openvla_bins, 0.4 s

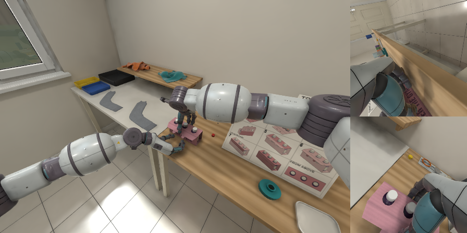R 58 59 743, -7 84 53, 60 -39 70, 82, tips 21 6 153, 29 109 155, 6 109 155. L 6 136 720, 58 -19 79, -70 -60 38, 42, tips 21 -27 153, 30 -89 155, 6 -89 155. Base. Head 9 38. Camera 582, 0 -79 -61

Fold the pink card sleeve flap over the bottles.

128 128 128 128 128 128 174 128 128 128 128 128 128 128 128 128 122 129 120 128 128 128 90 128 128 128 128 128 128 128 128 128 128 128 128 128 128
